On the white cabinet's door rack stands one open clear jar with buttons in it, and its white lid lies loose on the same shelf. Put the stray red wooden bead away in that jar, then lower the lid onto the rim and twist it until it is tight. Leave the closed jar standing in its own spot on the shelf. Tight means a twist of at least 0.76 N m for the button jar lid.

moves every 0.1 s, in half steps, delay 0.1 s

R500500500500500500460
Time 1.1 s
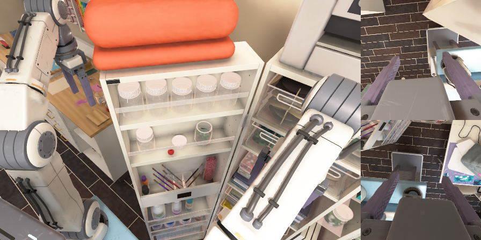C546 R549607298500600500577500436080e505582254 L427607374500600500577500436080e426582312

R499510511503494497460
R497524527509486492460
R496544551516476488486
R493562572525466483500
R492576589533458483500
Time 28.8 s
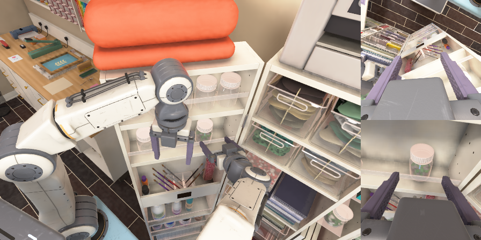C546 R531645364478547586597500524080e505583256 L496621329500600500402500518072e431582307

hold
hold
hold
hold
hold
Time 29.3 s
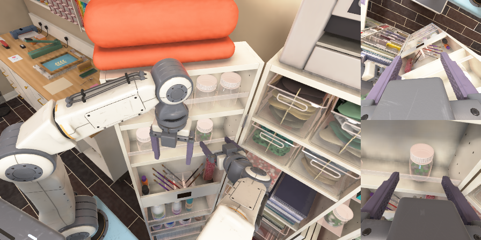C546 R531645364478547586597500524080e505583256 L496621329500600500402500519072e431582307

hold
hold
hold
hold
hold
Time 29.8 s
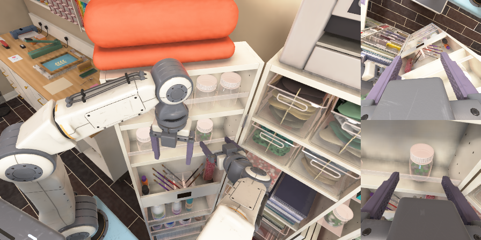C546 R531645364478547586597500524080e505583256 L496621329500600500402500519072e431582307

done
